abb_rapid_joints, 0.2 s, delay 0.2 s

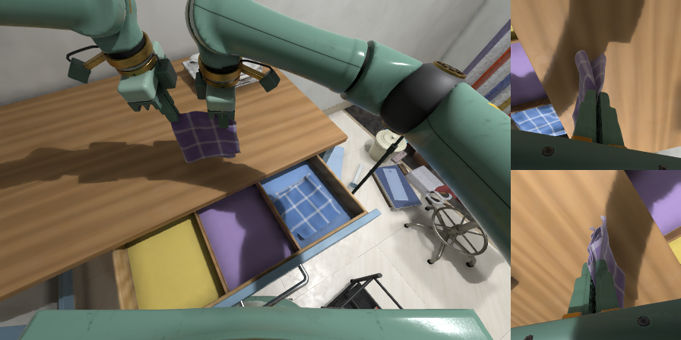R joints 92 1 -75 82 113 -118 24, 514 70 947, 12 10 -99, -99 -4 -13, 3. L joints 128 42 -116 110 125 -81 -2, 507 174 974, 14 -9 -99, 99 4 13, 3. Torso joints 255. Base. Head 0 57. Camera 172 0 1275, 54 0 -84, 0 -100 0
T_ROB_R: MoveAbsJ [92.4,1.4,-74.6,81.8,112.8,-118.2,24.1], vmax, fine, tool0;
T_ROB_R: g_MoveTo 3.4;
T_ROB_L: MoveAbsJ [128.3,41.5,-115.6,109.6,125.4,-81.5,-1.8], vmax, fine, tool0;
T_ROB_L: g_MoveTo 2.7;
Set_torso [254.6];
Set_base [0.0,0.0,0.0];
Set_head [-0.1,57.1];

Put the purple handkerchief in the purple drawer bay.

T_ROB_R: MoveAbsJ [89.8,2.8,-71.8,83.3,110.0,-117.8,11.0], vmax, fine, tool0;
T_ROB_R: g_MoveTo 5.6;
T_ROB_L: MoveAbsJ [131.8,40.4,-118.7,115.5,120.9,-79.2,15.8], vmax, fine, tool0;
T_ROB_L: g_MoveTo 0.0;
Set_base [0.0,-0.2,0.0];
